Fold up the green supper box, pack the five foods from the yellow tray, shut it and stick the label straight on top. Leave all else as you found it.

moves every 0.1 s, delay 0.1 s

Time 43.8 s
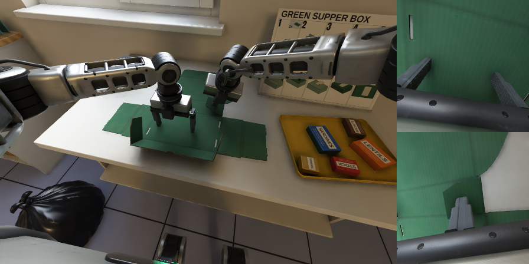C551 R514602365484591538596523486000e571526297 L481606342500600502598500478110e417545309

hold
R502492501499501497500
R506480502498503493500
R512477513498504490500
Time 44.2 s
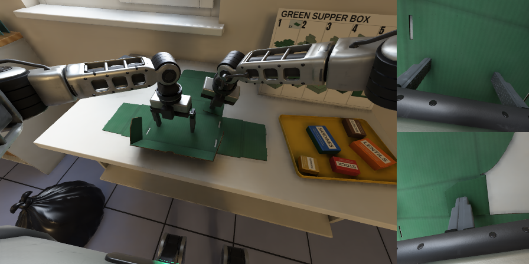C551 R514599365488592537597519485000e569524298 L481606342500600502598500478110e417545309

R516486525497504488500
R519496532497504488500
R520502530497504490500
R521507516498503494500
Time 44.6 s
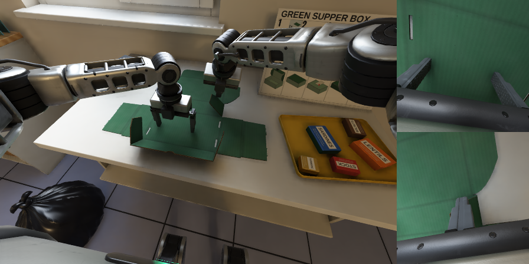C551 R522595377505594534598502478000e556527299 L481606342500600502598500478110e417545309

R520510501
R515508497500500499500
hold
R500502501
